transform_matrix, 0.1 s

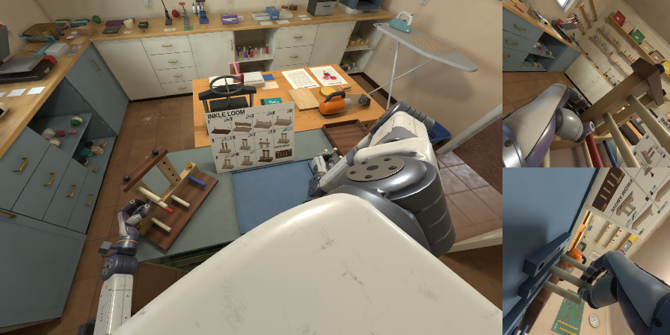R 263 -630 957, -9 -98 -20, 100 -9 0, 10, tips 15 35 124, 20 60 125, 5 60 125, -13 54 122, -28 56 109. L 559 116 996, 39 -91 -11, -92 -39 -2, 16, tips 18 -32 124, 20 -63 126, 3 -63 126, -13 -63 122, -27 -59 108. Base. Camera 105 -44 1610, 45 -34 -82, -61 -79 0
right matrix: 0.018 0.996 -0.093 0.263 0.201 -0.095 -0.975 -0.630 -0.979 -0.001 -0.202 0.957; gripper: 0.010; thumb: 0.015 0.035 0.124; index: 0.020 0.060 0.125; middle: 0.005 0.060 0.125; ring: -0.013 0.054 0.122; little: -0.028 0.056 0.109
left matrix: 0.022 -0.919 0.393 0.559 -0.109 -0.393 -0.913 0.116 0.994 -0.023 -0.109 0.996; gripper: 0.016; thumb: 0.018 -0.032 0.124; index: 0.020 -0.063 0.126; middle: 0.003 -0.063 0.126; ring: -0.013 -0.063 0.122; little: -0.027 -0.059 0.108
base: 0.000 0.000 0.000

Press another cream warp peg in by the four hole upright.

right matrix: 0.017 0.996 -0.093 0.265 0.201 -0.095 -0.975 -0.630 -0.980 -0.003 -0.201 0.957; gripper: 0.000; thumb: 0.017 0.053 0.117; index: 0.020 0.047 0.120; middle: 0.005 0.053 0.122
left matrix: 0.034 -0.917 0.397 0.558 -0.077 -0.399 -0.914 0.115 0.996 0.000 -0.085 0.989; gripper: 0.001; thumb: 0.020 -0.062 0.111; index: 0.020 -0.042 0.119; middle: 0.004 -0.055 0.123; ring: -0.012 -0.059 0.121
